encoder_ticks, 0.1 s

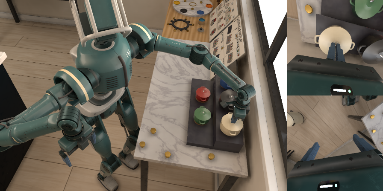R joints 44 93 -11 126 -67 115 -140, 275 -381 379, 0 0 -100, 0 100 0, 110. L joints 84 27 -88 45 86 -86 46, 625 281 173, 0 0 -100, -48 88 0, 5. Torso joints 457. Base. Camera 737 -598 1216, -41 52 -75, 78 63 1
2545,3102,1928,3481,1282,3357,453,110,3004,2356,1052,2557,3030,1070,2575,5,457,0,0,2048

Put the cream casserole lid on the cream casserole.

2545,3103,1928,3481,1282,3357,452,110,3005,2356,1052,2557,3030,1069,2575,45,457,0,0,2048
